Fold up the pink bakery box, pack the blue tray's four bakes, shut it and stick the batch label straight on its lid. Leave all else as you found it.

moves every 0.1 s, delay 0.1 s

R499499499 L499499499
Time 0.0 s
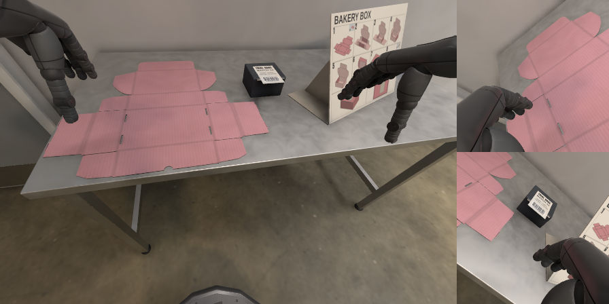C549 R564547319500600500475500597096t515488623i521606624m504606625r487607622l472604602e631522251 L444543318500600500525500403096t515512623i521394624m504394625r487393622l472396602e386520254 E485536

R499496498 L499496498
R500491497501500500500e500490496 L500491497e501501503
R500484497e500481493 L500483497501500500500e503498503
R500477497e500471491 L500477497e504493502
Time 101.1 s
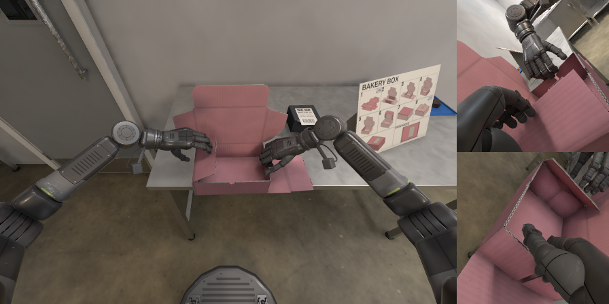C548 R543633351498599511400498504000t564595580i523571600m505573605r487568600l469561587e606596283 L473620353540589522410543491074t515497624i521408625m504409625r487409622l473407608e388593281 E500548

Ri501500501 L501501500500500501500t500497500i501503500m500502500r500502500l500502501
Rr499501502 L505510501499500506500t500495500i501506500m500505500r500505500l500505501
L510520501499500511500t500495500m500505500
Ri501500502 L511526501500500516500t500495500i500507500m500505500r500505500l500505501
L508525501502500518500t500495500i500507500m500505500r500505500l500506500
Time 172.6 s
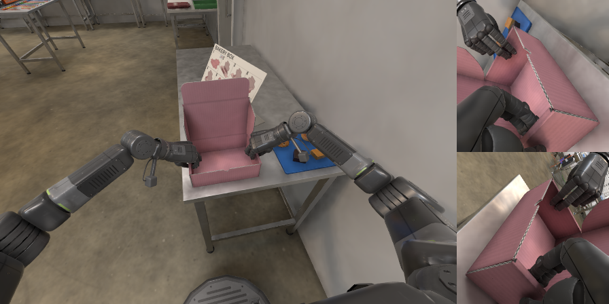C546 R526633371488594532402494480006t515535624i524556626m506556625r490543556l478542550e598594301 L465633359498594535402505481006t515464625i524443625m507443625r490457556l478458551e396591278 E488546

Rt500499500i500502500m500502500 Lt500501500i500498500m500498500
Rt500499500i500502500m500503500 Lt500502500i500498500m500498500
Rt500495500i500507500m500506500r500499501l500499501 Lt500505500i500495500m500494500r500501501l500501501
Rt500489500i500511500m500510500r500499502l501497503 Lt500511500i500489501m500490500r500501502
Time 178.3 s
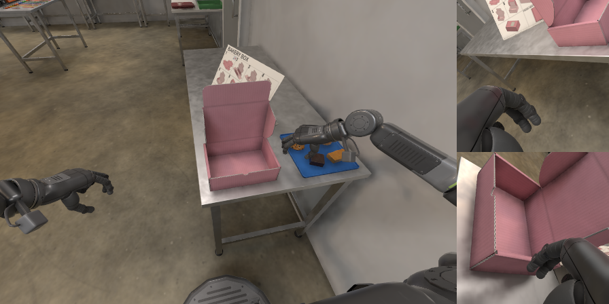C546 R562619362499598520406493535060t515510624i524584626m506584625r490540566l479539560e628575280 L415612313505600507461509408041t515481625i524425625m506425626r490460566l479460559e366560219 E488546

hold
hold
hold
hold
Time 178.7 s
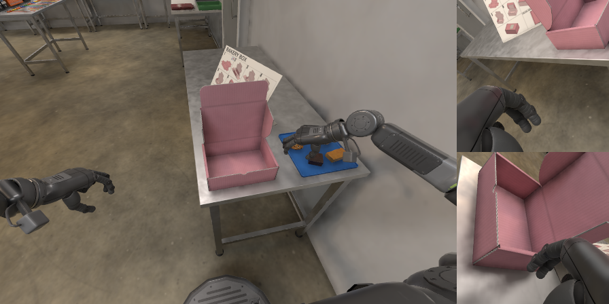C546 R561619363498598520407491535060t515510624i524584626m506584625r490540566l479539560e623575282 L413610313503600508461508408041t515481625i524425625m506425626r490460566l479460559e361560220 E488546

hold
hold
R501500499
hold
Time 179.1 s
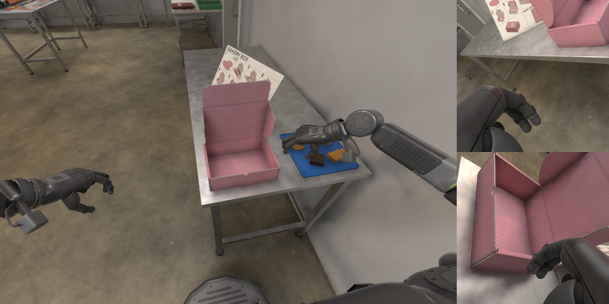C546 R561619362499598520407492535060t515510624i524584626m506584625r490540566l479539560e624575281 L414611313504600508461508408041t515481625i524425625m506425626r490460566l479460559e363560220 E488546

hold
R523503510500511500500
R547506519500521501500
R564509525500528501500
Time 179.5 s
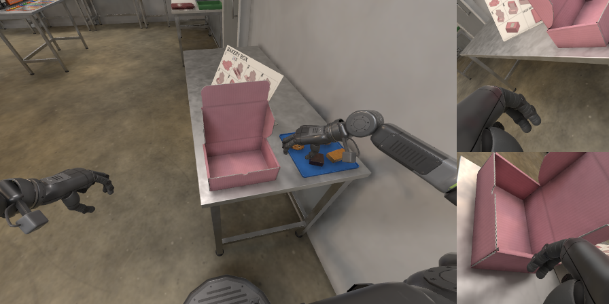C546 R566620365500598520410492543060t515510624i524584626m506584625r490540566l479539560e626573279 L414611313504600508461508408041t515481625i524425625m506425626r490460566l479460559e363560220 E488546

R564509524501528502500
R565509524501528501500
R564508524501528501500
R563508524500528501500
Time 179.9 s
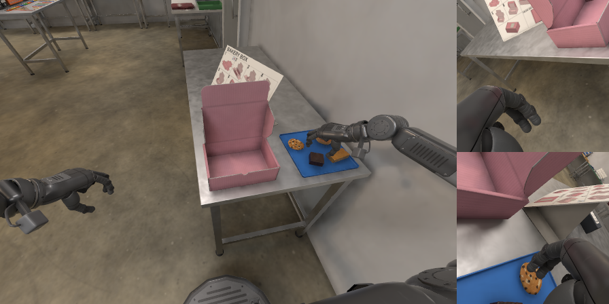C546 R591624374505598519432489572060t515510624i524584626m506584625r490540566l479539560e628569275 L414611313504600508461508408041t515481625i524425625m506425626r490460566l479460559e362560220 E488546

R560510522500527501500
R549516518501522501500
R536521513501516500500
R519516507500509500500
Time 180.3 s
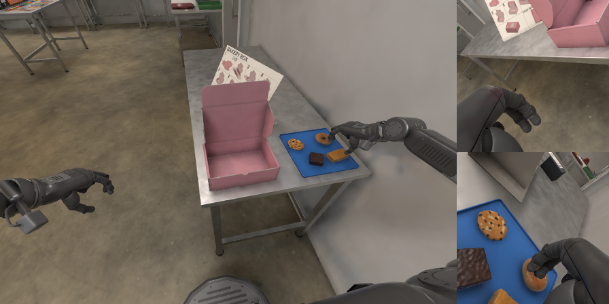C546 R613629382509598517460488591060t515510624i524584626m506584625r490540566l479539560e627572277 L414611313503600508461508408041t515481625i524425625m506425626r490460566l479460559e362560220 E488546

hold
R500500501
hold
hold
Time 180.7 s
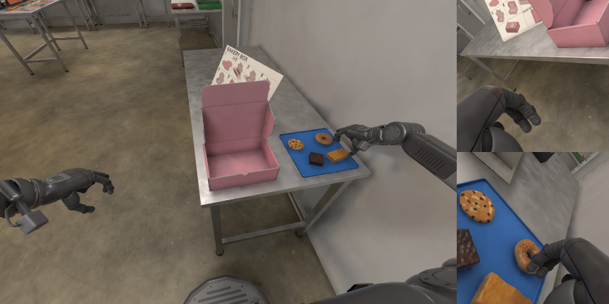C546 R617632383510598517464488593060t515510624i524584626m506584625r490540566l479539560e626574277 L414611313503600508461508408041t515481625i524425625m506425626r490460566l479460559e362560220 E488546

R500511500
R500523499500499499500
R500529499
R499524500
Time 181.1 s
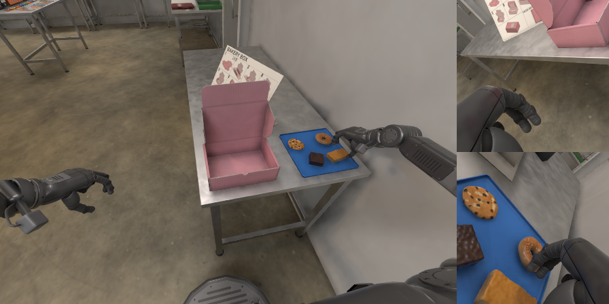C546 R617638383510598517464488592060t515510624i524584626m506584625r490540566l479539560e625577278 L414611313503600508461508408041t515481625i524425625m506425626r490460566l479460559e362560220 E488546

R500514500
R499506500
hold
Rt500504500i500498500m500497500
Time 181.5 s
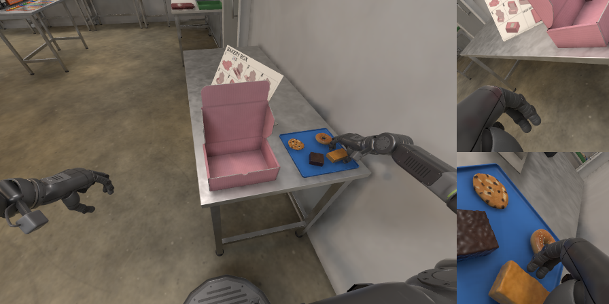C546 R617643383510598517464488592060t515510624i524584626m506584625r490540566l479539560e624579278 L414611313504600508461508408041t515481625i524425625m506425626r490460566l479460559e362560220 E488546

Rt500506500i500496500m500495500
Rm500495500
Rt501505500i500496500m500495500
Rt501504500i500495500m500495500
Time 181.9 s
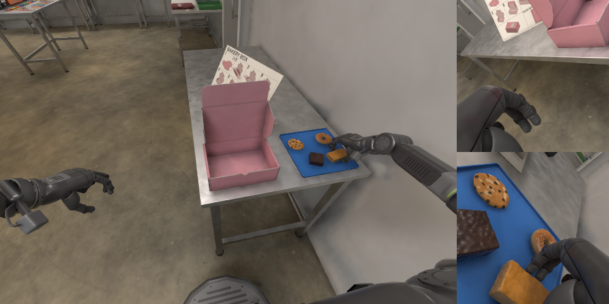C546 R617643383511598516464488592050t514514624i524580626m506579625r490540566l479539560e624580278 L414611313503600508461508408041t515481625i524425625m506425626r490460566l479460559e362560220 E488546

Rt501504500i500495500m500495500
Rt500504500i500495500m500495500
Rt500504500i500494500m500499500
Rt500499500i500494500
